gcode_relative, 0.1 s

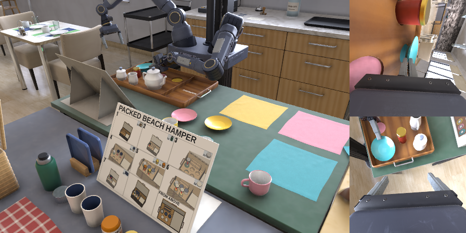R 386 -472 184, 7 43 -90, 98 -18 0, 109. L 293 -240 51, 0 -89 -45, -1 -45 89, 3. Base. Camera 1545 1008 711, -66 -56 -51, -63 77 -3

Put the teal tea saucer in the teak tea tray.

T2 G91 G1 X0.4 Y0.0 Z-1.3 A0.0 B0.0 C0.0 S0.2
